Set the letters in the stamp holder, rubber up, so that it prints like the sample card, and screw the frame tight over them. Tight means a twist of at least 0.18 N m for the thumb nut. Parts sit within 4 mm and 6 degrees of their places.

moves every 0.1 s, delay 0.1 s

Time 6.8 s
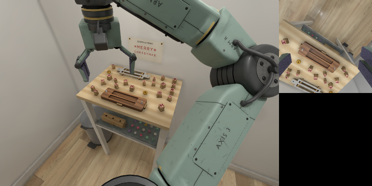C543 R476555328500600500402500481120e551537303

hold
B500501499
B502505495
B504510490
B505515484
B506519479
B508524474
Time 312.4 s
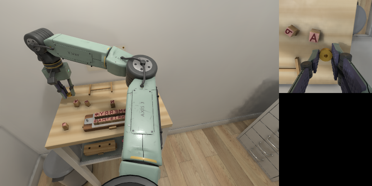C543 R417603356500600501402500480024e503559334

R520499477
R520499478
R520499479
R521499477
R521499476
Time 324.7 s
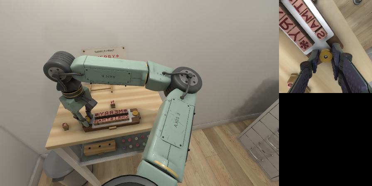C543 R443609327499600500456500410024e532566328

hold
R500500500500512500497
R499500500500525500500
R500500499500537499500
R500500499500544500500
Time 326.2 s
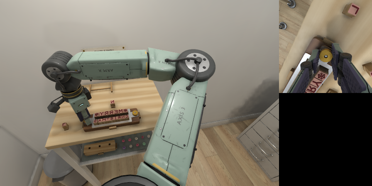C543 R443609327500600500448500586024e533550323

R500500501500539500500e500497499
R500500500500528500500e500506502
R500500500500515500500e500510504
hold
hold
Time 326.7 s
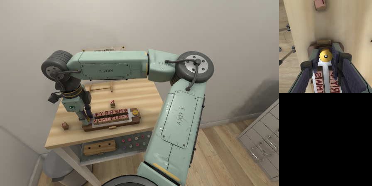C543 R443609327500600500490500599024e533551323

hold
R501500500500500500506
hold
R500500500
hold
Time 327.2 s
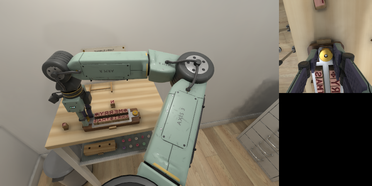C543 R443609327500600500490500599030e533551323

R500500500500499500500
R500500500500490500500
R500500501500478500500
R499500501500465500500
R500500500500456500500
R500500499500453500500
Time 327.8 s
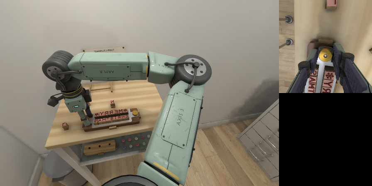C543 R443609327500600500452500588030e533557325

R500500500500452500500
R500500500501451500500
R500501500501452500500e499503501
R500501500500452500500e499497499
R500500500500451499500
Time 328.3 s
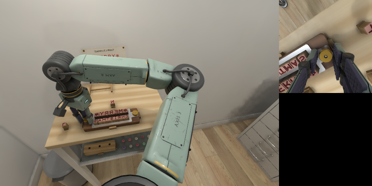C543 R443609327499600500400499508030e532561327

R500500500500451500500e499500500
R500500500500451500500e501497499
R500499500501452500500e500503501
R500500500500453500500e500497500
R500501500500460500500e501494499
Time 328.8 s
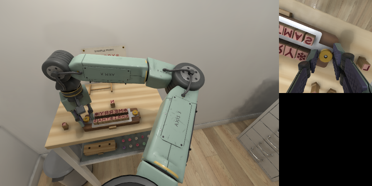C543 R443608327500600500426500433030e532562327

R500500500500470500500
R500500500500483500500
R500500501500494500500
R500500500
hold
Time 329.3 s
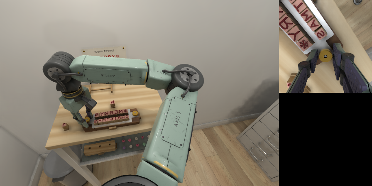C543 R443609327500600500457500410030e532563327

R500500500500500500492
hold
hold
hold
hold
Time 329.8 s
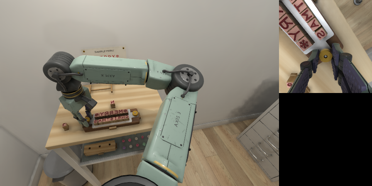C543 R443609327500600500457500410024e532563327

hold
R500500500500500500497
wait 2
R500500500500513500500
R500500500500526500500
R500500500500537500500
R500500500500545500500
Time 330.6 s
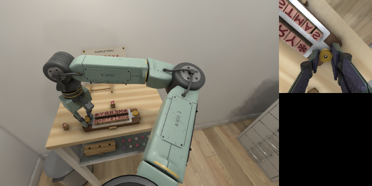C543 R443609327500600500424500435024e533560326

R499499499500548500500
R499499499500549500500
R500499500500548500500e501479491
R500500500500549500500e501483492
R500500500500549500500e501497498
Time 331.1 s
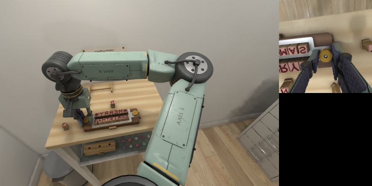C543 R443608327500600500402500521024e533549323

R500500500500548500500e501498499
R500499500500548500500e500503501
R500499501500549500500e501500500
R500499501500548500500e501501501
R500499500500547500500e500501501
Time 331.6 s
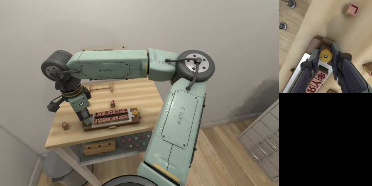C543 R443609327500600500456500590024e533550323

R500500500500539500500e500498499
R500499500500528500500
R500499500500515500500
hold
hold
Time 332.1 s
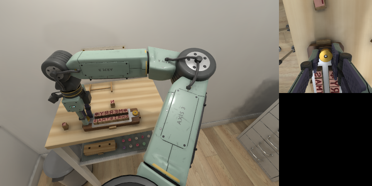C543 R443609327500600500489500599024e533548322

hold
hold
hold
R500498500
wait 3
R500499500500500500506
hold
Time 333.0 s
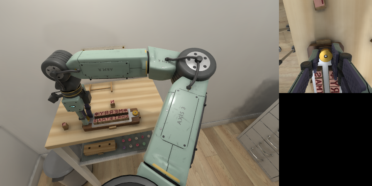C543 R443608327500600500489500599024e533548322

hold
hold
R500501500500496500500
R500501499500484500500
R500500499500472500500
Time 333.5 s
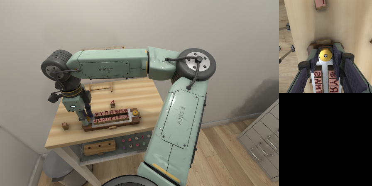C543 R443608327500600500479500598030e533550322

R501500500500461500500
R501500500500454500500
R500500500500451500500
R500501500500451500500
R500501500500451500500
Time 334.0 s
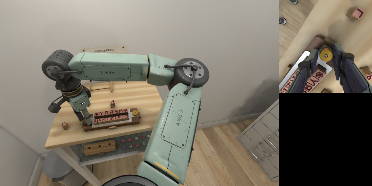C543 R443608327499600500414500551030e533559326

R500500500501452500500
R500500500501451500500e499500501
R499500500500451500500e499495499
R500500500500452499500e499500501
R500500500500452500500e500497499
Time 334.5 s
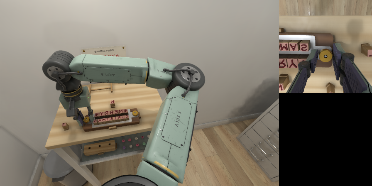C543 R443608327500600500407500464030e532562327

R500500500501451500500e500499500
R500500500501455500500e498508502
R500500500500464500500
R500500501500476500500
R500499500500488500500
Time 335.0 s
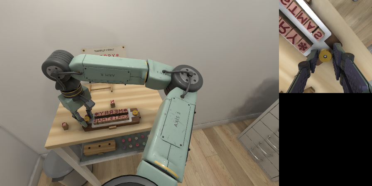C543 R443608327499600500456500410030e532565328

hold
hold
R500501500500501500492
hold
R500500500
hold
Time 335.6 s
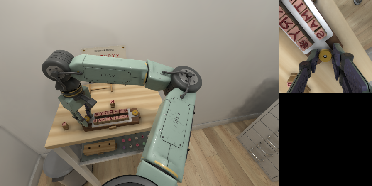C543 R443608327500600500456500410024e532565328

hold
hold
R500500499500512500497
R500500499500525500500
R500500499500537500500
R500500500499545500500
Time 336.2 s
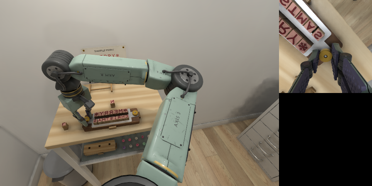C543 R443608327500600500436500424024e532562327

R501500500499548500500
R501499500500549500500
R501499500500549500500
R501499500500549500500
R501499500500548500500
